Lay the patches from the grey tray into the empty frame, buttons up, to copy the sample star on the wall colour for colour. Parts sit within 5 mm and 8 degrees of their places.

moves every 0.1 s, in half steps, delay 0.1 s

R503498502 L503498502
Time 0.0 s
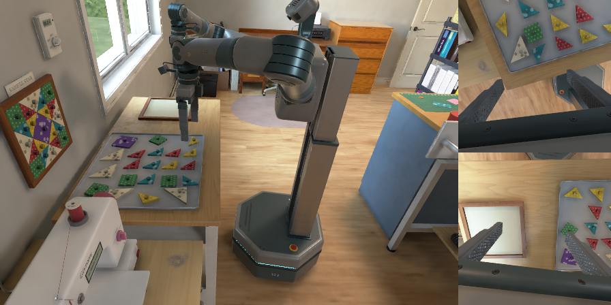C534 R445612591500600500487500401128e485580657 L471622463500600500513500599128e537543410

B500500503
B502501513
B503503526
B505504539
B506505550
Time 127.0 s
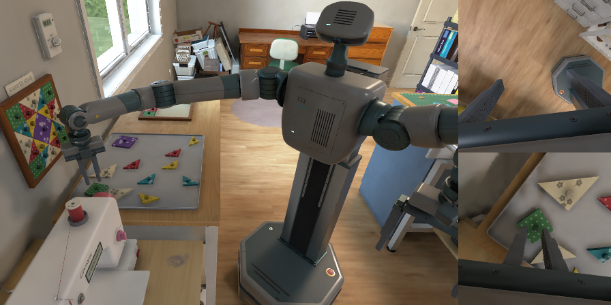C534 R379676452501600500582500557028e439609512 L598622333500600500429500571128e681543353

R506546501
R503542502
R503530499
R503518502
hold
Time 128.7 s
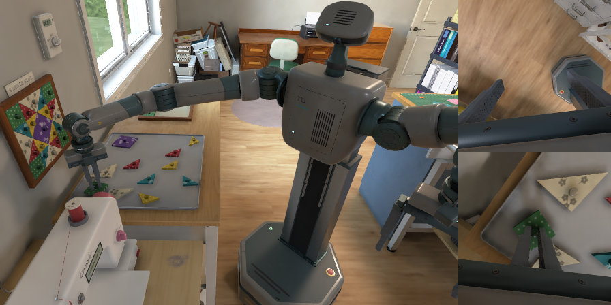C534 R380680452500600500582500557014e439611513 L598622333500600500429500571128e681543353

R518448542
R528458568500498500500
R535468593500496500500
R542480617499494497500
R548490632499494497500
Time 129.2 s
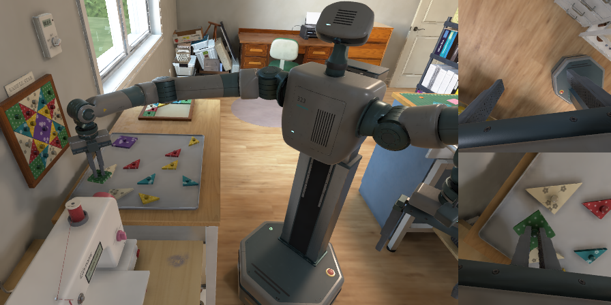C534 R384672463499600500582500558014e440608531 L598622333500600500429500571128e681543353

R550496640499494497500
R551500643501494498500
R551500643501494498500
R552500641501494498500
R555498640499494497500
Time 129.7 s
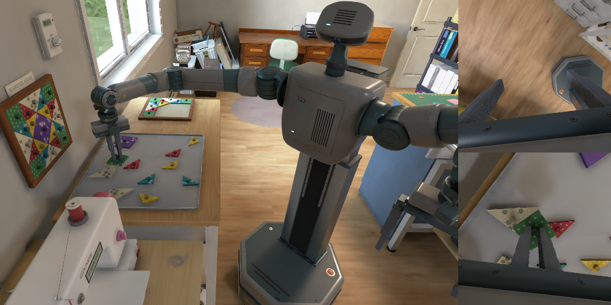C534 R393671490500600500579500561014e447605560 L598621333500600500429500571128e681543353

R555498640499494497500
R555498640499494497500
R554498642500494500500
R556498643500494500500
R556496643500494500500
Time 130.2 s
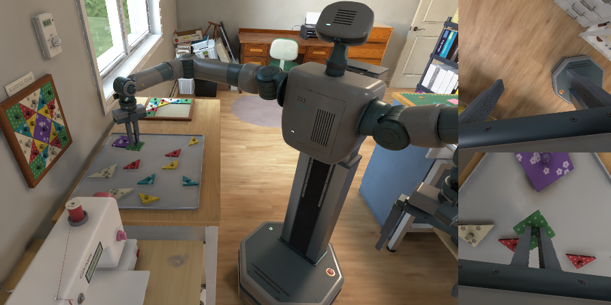C534 R404671518500600500576500564014e462597585 L598621333500600500429500571128e681543353

R557496641501494498500
R555496640501494498500e587446582
R555496640501494498500e587448574
R553496639500494500500e590450568
R555498640500494500500e593450563
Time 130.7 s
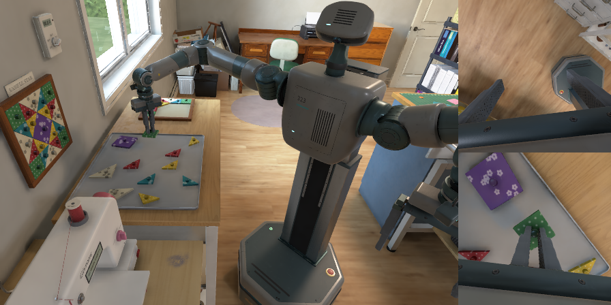C534 R414671547501600500574500568014e479585602 L598621333500600500429500571128e681543353

R555498640500494500500e591452555
R555498640500494500500e591460550
R555498640500494500500
R553498639500494500500
R552498641500494500500
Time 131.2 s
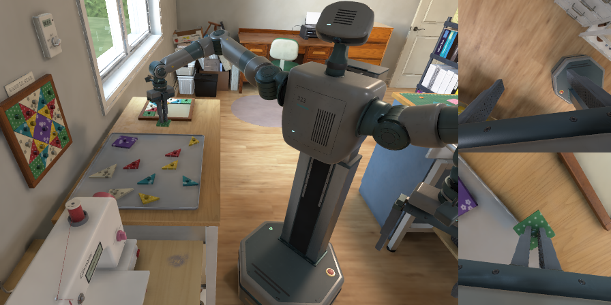C534 R424671575500600500571500571014e498577612 L598621333500600500429500571128e680543353

R554500642500494500500e579480530
R554502642501494498500e579486528
R552508634e567496523
R548512620502496501500e560500520
R541518600502496501500
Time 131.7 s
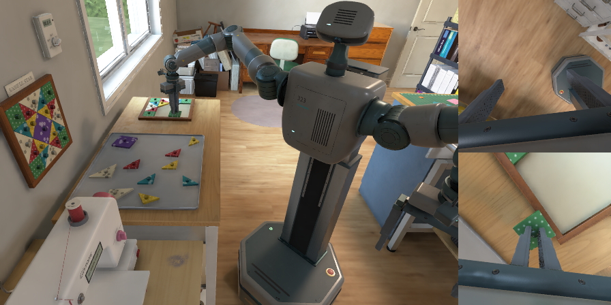C534 R434672603501600499568500573014e513574618 L598621333500600500429500571128e680543353

R533518580502496501500
R523516558
R515512538
R509506521
hold
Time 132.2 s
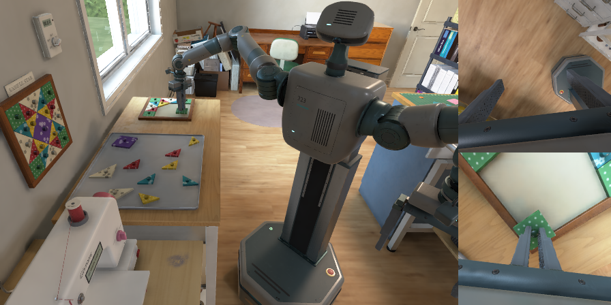C534 R439676616501600500566500575014e517575619 L598621333500600500429500571128e680543353

hold
hold
R502498501
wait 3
R503496499
hold
hold
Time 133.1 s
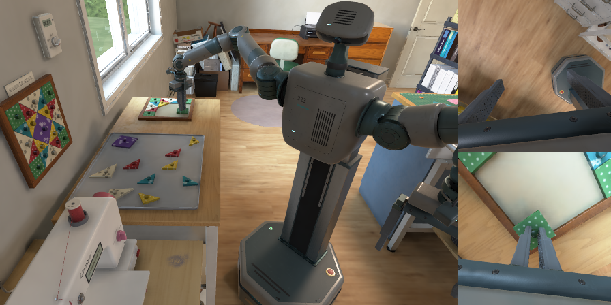C534 R440676617501600500566500575014e517575619 L598621333500600500429500571128e680543353

hold
hold
R501510498500498500500
R499520497
R499528497
R500530500
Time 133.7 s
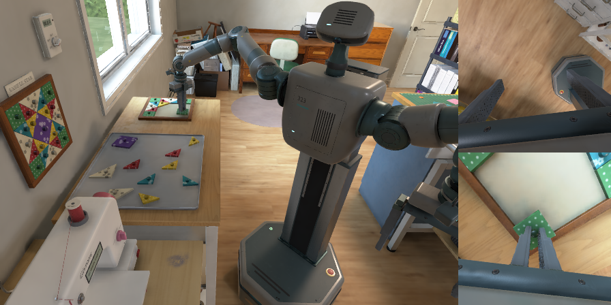C534 R439678617501600500566500575014e516576619 L598621333500600500429500571128e680543353

R505524498
R507516495
R508510493
R506506497500500500514
hold
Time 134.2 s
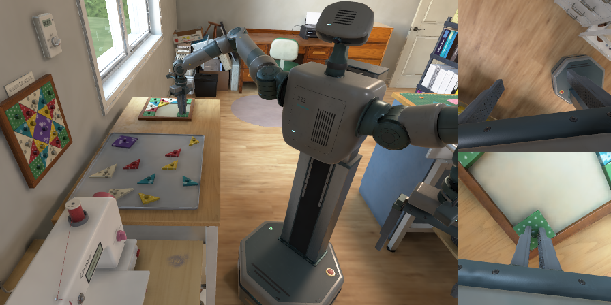C534 R440682616501600500566499575023e516576619 L598621333500600500429500571128e680543353

R503502499
hold
R503498499
R503490499e505506503
R503478499e510500503
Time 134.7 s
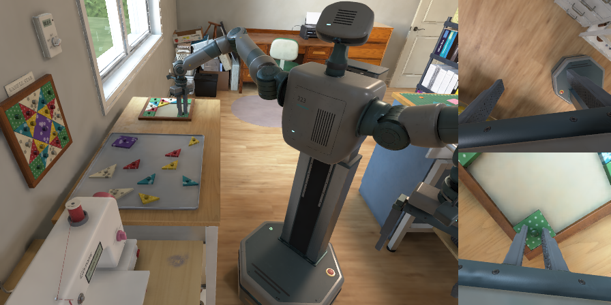C534 R440682616501600500566499575028e516577619 L598621333500600500429500571128e680543353

R501466498
R499456493
R493452480
R485454462500502500500
R473462437
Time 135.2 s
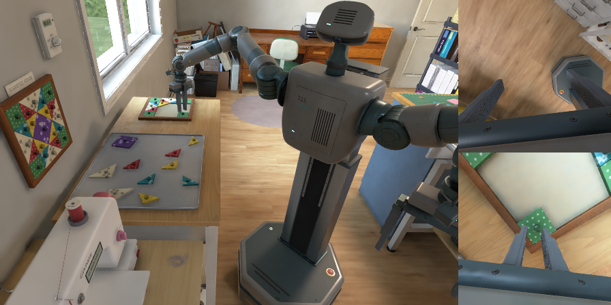C534 R439675613501600500566499575028e517574619 L598621333500600500429500571128e680543353

R463472413e459496487
R453484391500502500500e443504482
R445492376e430512477
R443496368500504500500e421514472
R442496365e414524469
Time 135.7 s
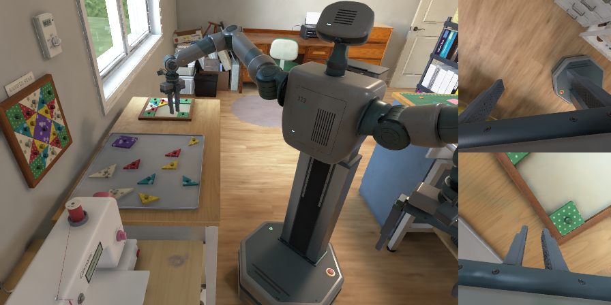C534 R430671592501600500567499574028e505574615 L598622333500600500429500571128e680543353

R442496365499504502500
R443496363497504501500
R442498365
R443498363500504500500
R442498365500504500500
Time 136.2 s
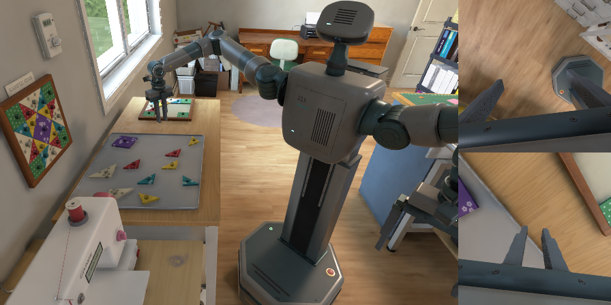C534 R418671565501600500569499572028e488580607 L598621333500600500429500571128e680543353

R442498365
R442498365499504502500
R440500364
R441500362499504502500
R441500362
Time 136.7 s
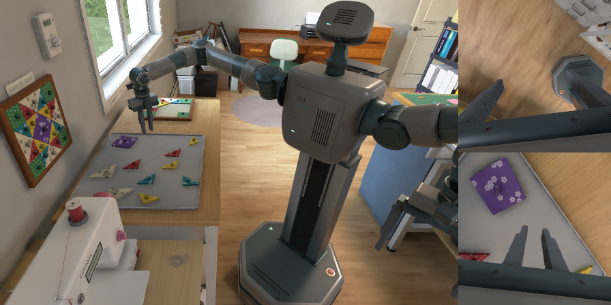C534 R406671538501600500571499571028e469591593 L598621333500600500429500571128e680543353

R441498362500504500500
R442498365
R442498365499504502500e421548383
R443496363499504502500
R443500363
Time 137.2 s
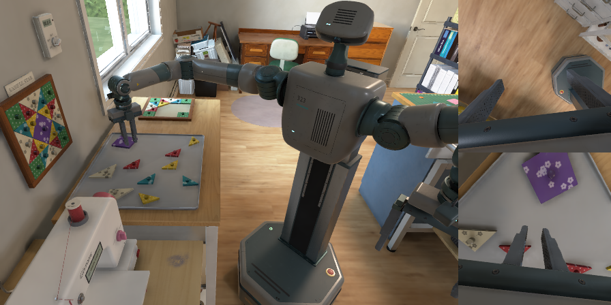C534 R394672510501600500573499569028e453603571 L598622333500600500429500571128e681543353

R445504364
R447514372501502503500
R450522383501504503500
R459528402
R467528423
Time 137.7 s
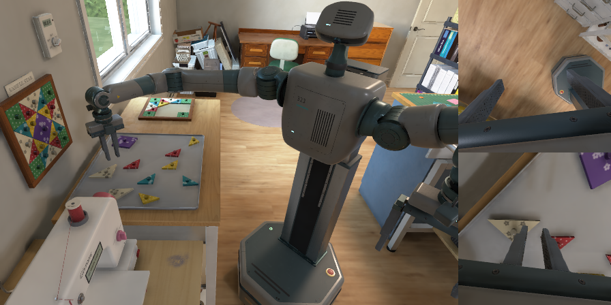C534 R383675485501600500574499567028e443609545 L598622333500600500429500571128e681543353

R477524446
R484518466
R491510483
hold
hold
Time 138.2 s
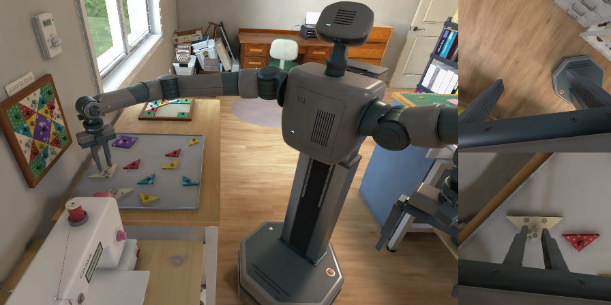C534 R379678477501600500574500567028e441611536 L598622333500600500429500571128e681543353

R502500501
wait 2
R503510502
R503520504
R503528504
R501526503
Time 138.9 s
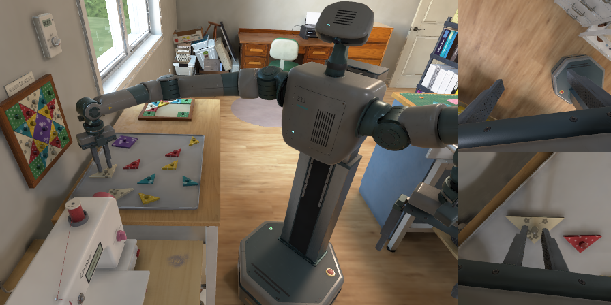C534 R380681477500600500574500567028e441612536 L598622333500600500429500571128e681543353

R502518501
R502510501
hold
hold
hold
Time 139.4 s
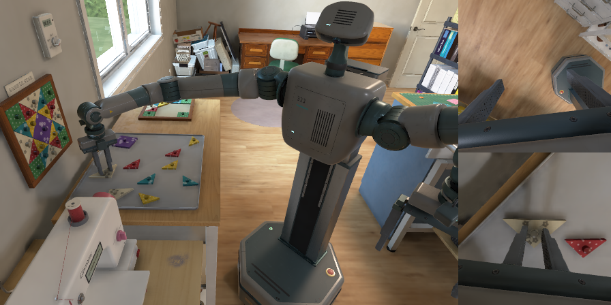C534 R379684478500600500574500567028e441613536 L598622333500600500429500571128e681543353

R502498501500500500479
hold
hold
hold
R502492501
R502482501
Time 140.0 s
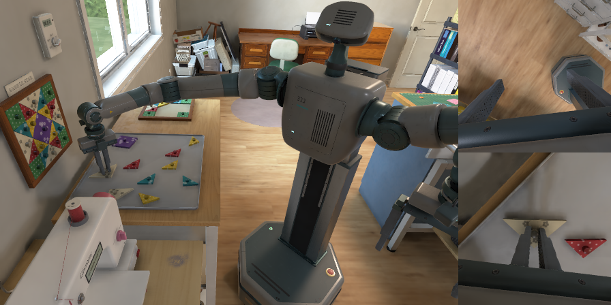C534 R379684478500600500574500567014e441613536 L598622333500600500429500571128e681543353

R503468502
R503452504
R505444512500496500500
R507442524500490500500
R513450542500480500500
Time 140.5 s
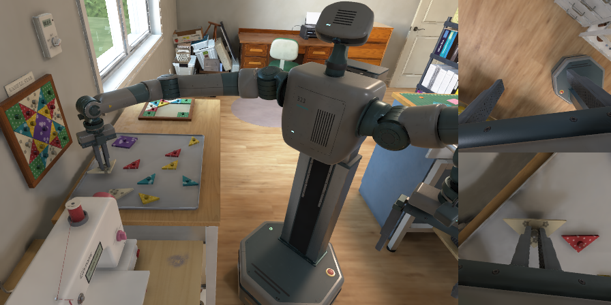C534 R380676479500600500573500568014e441610538 L598622333500600500429500571128e681543353

R518460558500472500500
R524472577498464499500
R526484590499458497500
R528494598499454497500
R531498602501450498500
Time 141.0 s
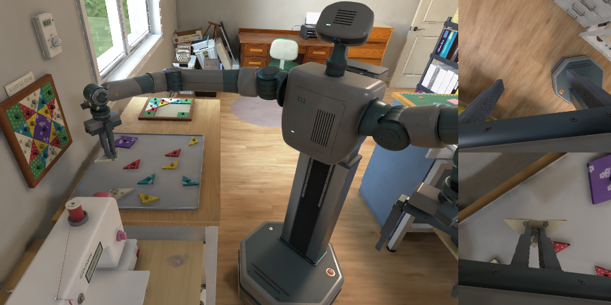C534 R384671493501600500554500584014e445606553 L598621333500600500429500571128e681543353

R531498602500450500500
R532496603500450500500
R530496603500450500500
R530496603500450500500
R530496603500450500500
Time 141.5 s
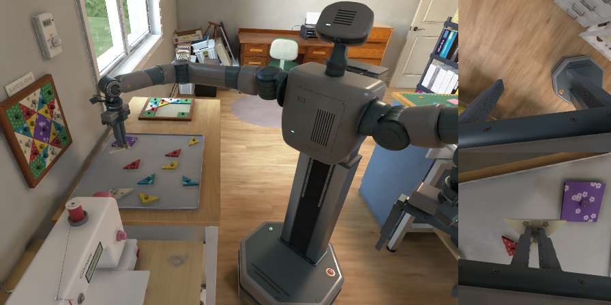C534 R389671514500600500522500598014e453602571 L598621333500600500429500571128e681543353

R530496603500450500500
R530496603501450498500
R530498603501450498500
R528498602501450498500
R528498602500452500500
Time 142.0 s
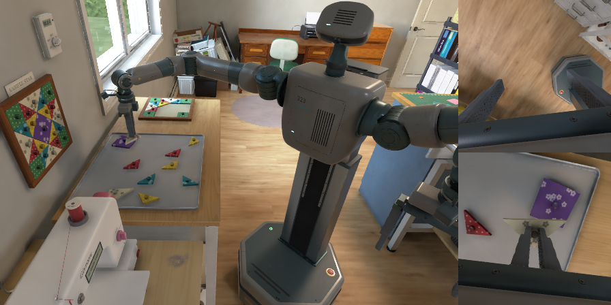C534 R395671535501600501487499599014e462596585 L598621333500600500429500571128e681543353

R528498602500452500500
R531498602500452500500
R531498602500450500500
R531498602500450500500e550470546
R529498601500450500500e553476545
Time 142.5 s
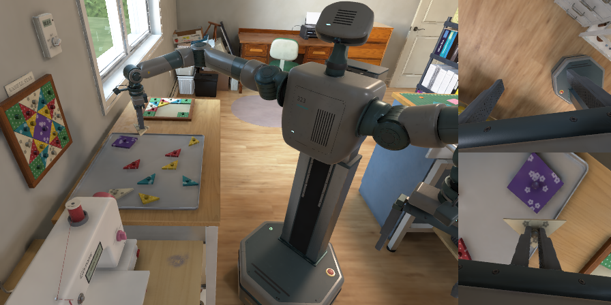C534 R400671555500600501454499589014e473589596 L598621333500600500429500571128e681543353

R531498602500450500500e550478542
R530498603500450500500
R531498604500450500500
R530498603500450500500
R529496601500450500500
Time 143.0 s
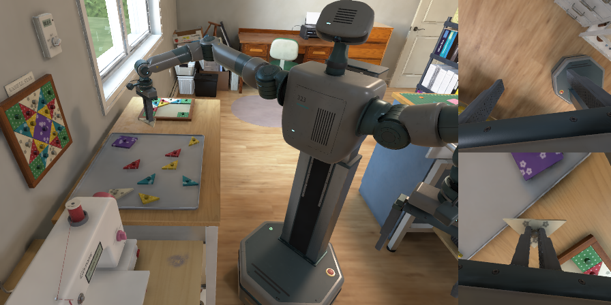C534 R405671576500600500427500568014e483584604 L598621333500600500429500571128e680543353

R529496601500450500500
R531496602500450500500
R531498604500450500500
R530500603500450500500
R529506601502452501500e533498518
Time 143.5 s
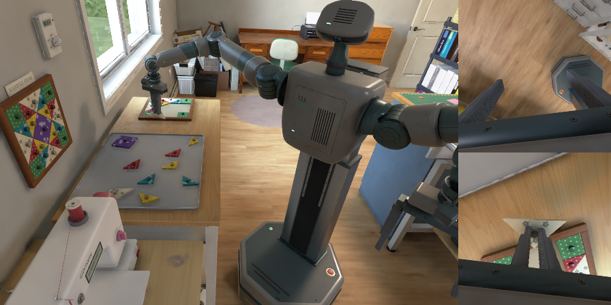C534 R411671596500600500408500539014e491580609 L598621333500600500429500571128e680543353

R528512593502456501500e530504516
R524516580502460501500
R520518566500468500500
R516516550501476498500
R511514534500484500500
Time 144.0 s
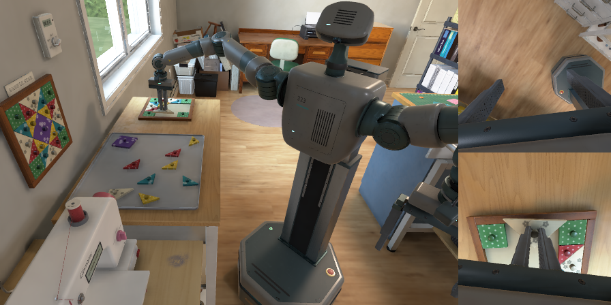C534 R415674612500600500401500513014e496581612 L598621333500600500429500571128e680543353

R507508520502490501500
hold
hold
hold
hold
R504508497
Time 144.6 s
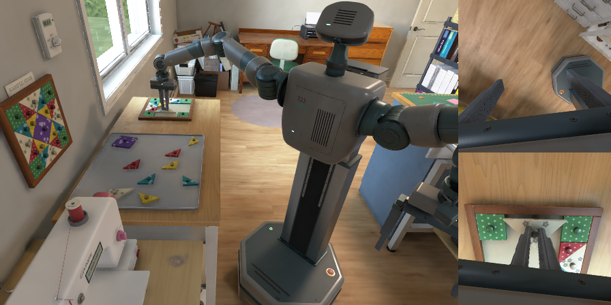C534 R416676615500600501400499509014e496581612 L598621333500600500429500571128e680543353

R504516497
R505520496498498499500
R504516497
R503510499
hold
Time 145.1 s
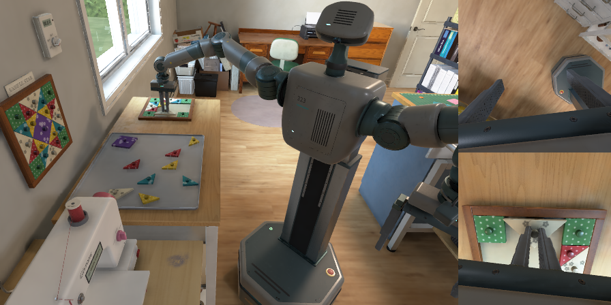C534 R416679614500600500400500508014e496582612 L598621333500600500429500571128e680543353

hold
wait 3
R502504501500502500500
R503510499
R504514497
R503512495
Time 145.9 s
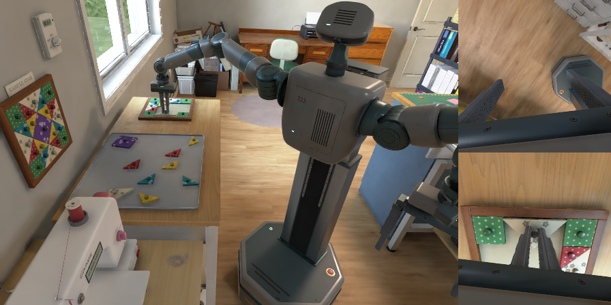C534 R416681614500600500400500509014e495583612 L598621333500600500429500571128e680543353

R502510497
R502506497502500501515
R501504498500500500514
hold
hold
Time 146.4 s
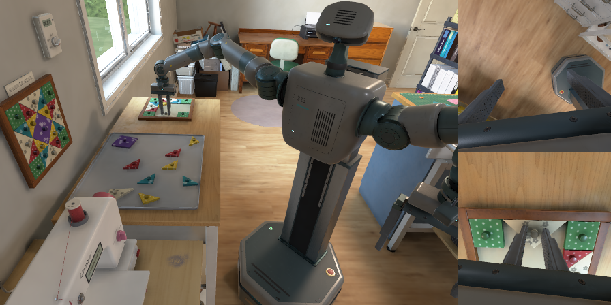C534 R416683613500600501400500509028e494583611 L598621333500600500429500571128e680543353

R503496499
R503488499
R503478499
R503464499
R502454492
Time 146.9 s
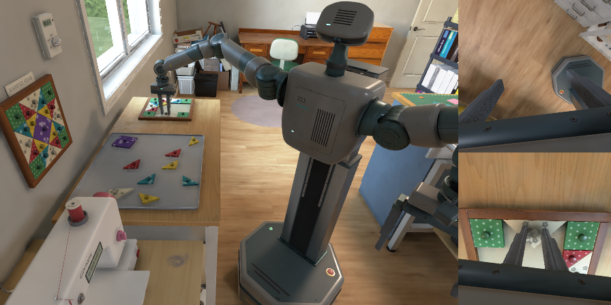C534 R416681613500600500400500509028e495582612 L598621333500600500429500571128e680543353

R499450477e513492505
R499452456
R494462428
R491470401
R490482378
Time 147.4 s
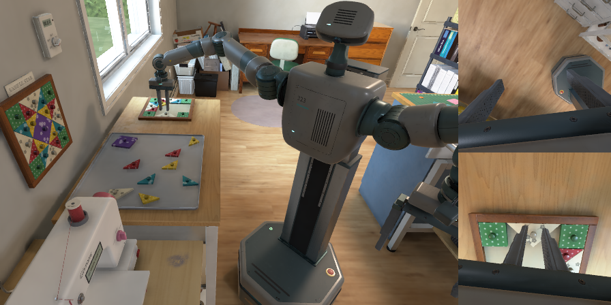C534 R415673606500600500400500509028e496580612 L598621333500600500429500571128e680543353

R488490361
R488496352
R489500347499498502500e451518473
R489500347e448528471
R488498349
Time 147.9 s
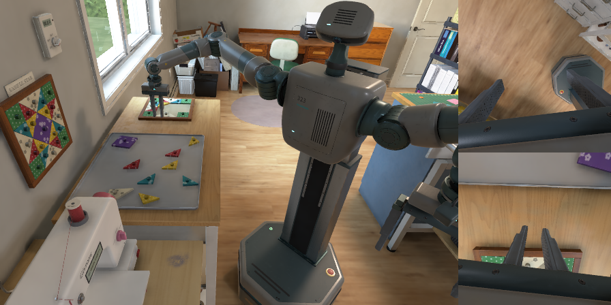C534 R412671578500600501400500508028e487582607 L598622333500600500429500571128e680543353

R486496348
R486496348
R486498348
R486498348
R486498348500498500500
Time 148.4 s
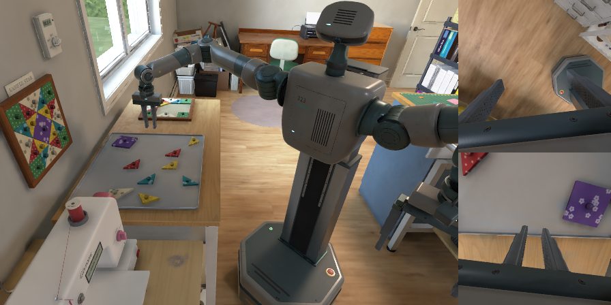C534 R409671547500600501400500508028e474589597 L598622333500600500429500571128e680543353

R484496347
R483496349
R486496348
R488498349
R490498348
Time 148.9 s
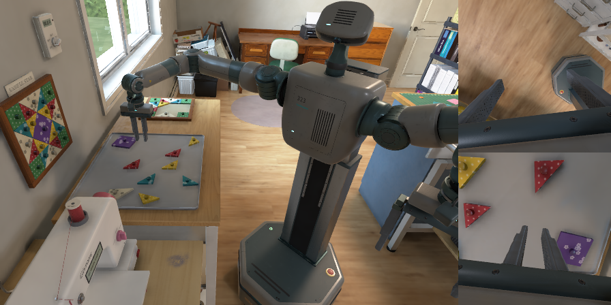C534 R406671517500600501400500507028e458599580 L598622333500600500429500571128e680543353

R489498350e434536388
R489498347e438530381
R488498349500498500500
R486498348
R488502349
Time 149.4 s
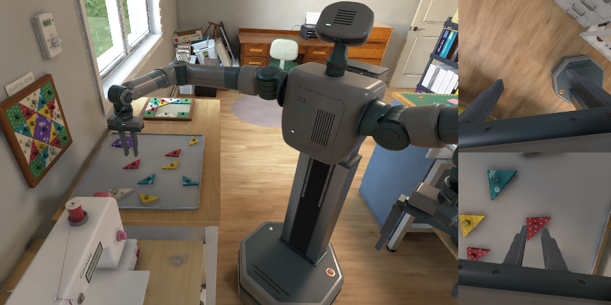C534 R403671486500600501400500507028e446606556 L598622333500600500429500571128e681543353

R487508351499498502500
R489516359
R490522369
R492526390
R493528414
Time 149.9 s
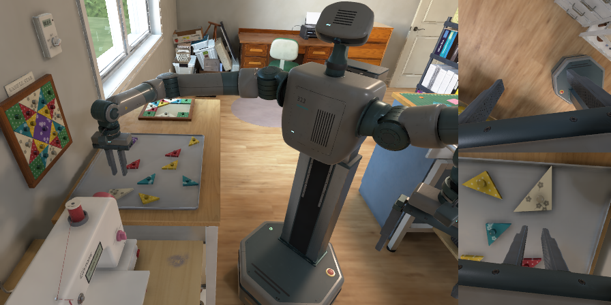C534 R401674457501600501400501506028e440610530 L598622333500600500429500571128e681543353

R494526442
R495520463
R499512481
hold
hold
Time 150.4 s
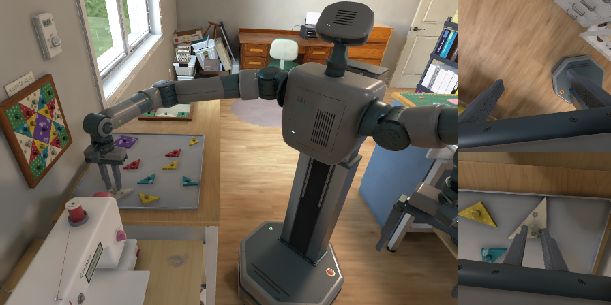C534 R399679447500600501400500506028e440613521 L598622333500600500429500571128e681543353

hold
R502508501
R500518500
R500524500
R500524500
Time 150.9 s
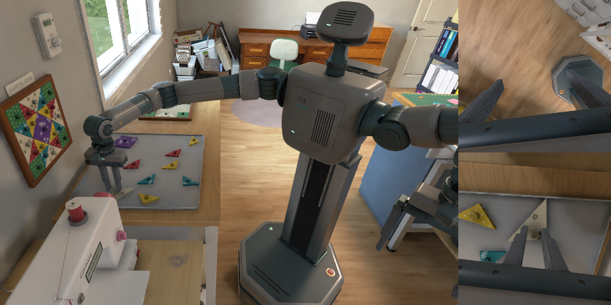C534 R399681446500600501400500506028e440614521 L599622333500600500429500571128e681543353

R502516501
hold
R502502501
hold
R501500503500500500479
hold
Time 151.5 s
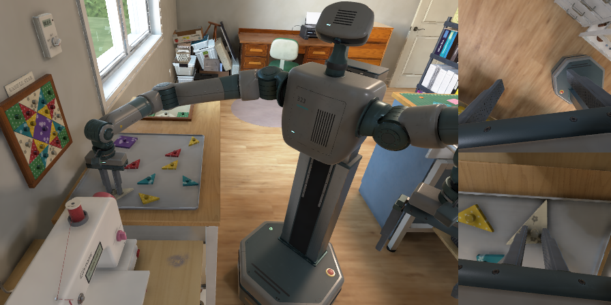C534 R399684446500600501400500506028e440615521 L598622333500600500429500571128e681543353

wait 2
R502498501
R502488501
R503476504
R503460504
R503448511
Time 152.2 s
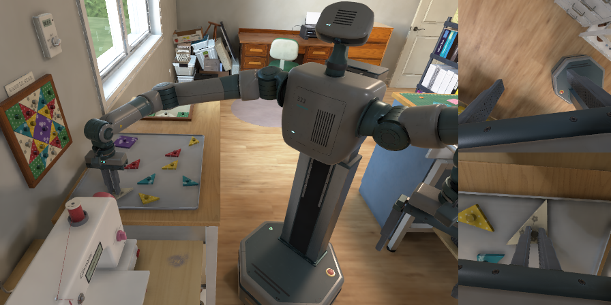C534 R399682446500600501400500506014e440614521 L598622333500600500429500571128e681543353

R505446523500498500500
R511448543500496500500
R516458570500492500500
R522466597500490500500
R524480621501488498500
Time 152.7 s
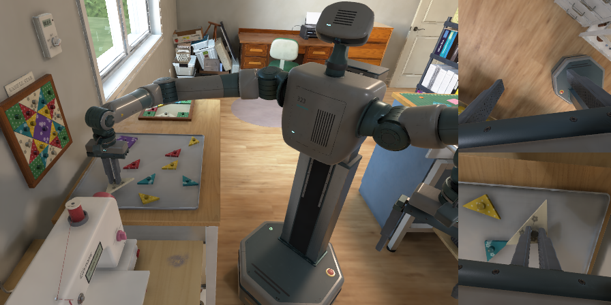C534 R401672454499600501400499503014e440609532 L598622333500600500429500571128e681543353

R530490636499486497500
R531498643499486497500
R533500646501486498500
R532498648501486498500
R534498649501486498500
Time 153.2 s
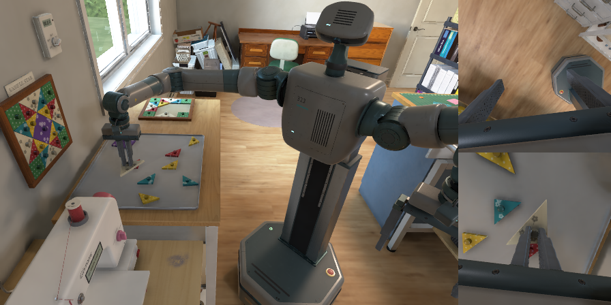C534 R406671481499600500400499494014e447606559 L598621333500600500429500571128e681543353

R535496647501486498500
R535498647500486500500
R536496646500486500500
R536496646500486500500
R536496646501486498500
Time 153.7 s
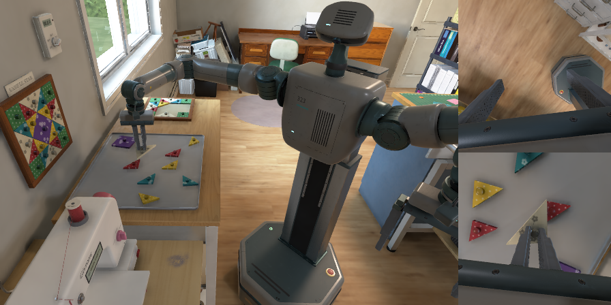C534 R413671510499600500401499484014e461597584 L598621333500600500429500571128e681543353

R533498646501486498500
R533498646501486498500
R533496646500486500500e591452580
R534496645500486500500e589452570
R532496644500486500500e589456563
